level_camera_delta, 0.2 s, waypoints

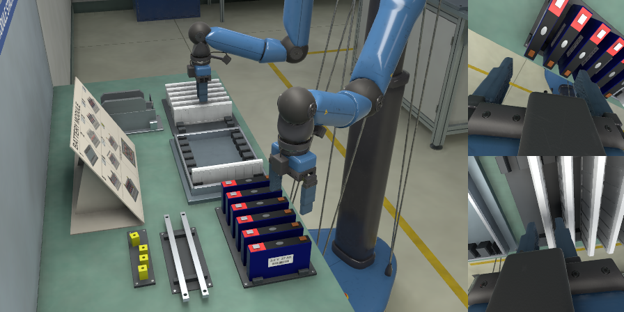R -109 797 1671, 1 100 0, -25 0 97, 28. L 126 697 949, 0 100 0, -57 0 82, 94. Base. Camera 895, 0 53 85, 100 0 0

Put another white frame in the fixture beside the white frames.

R500501501500500500500 L500500500 B500500500
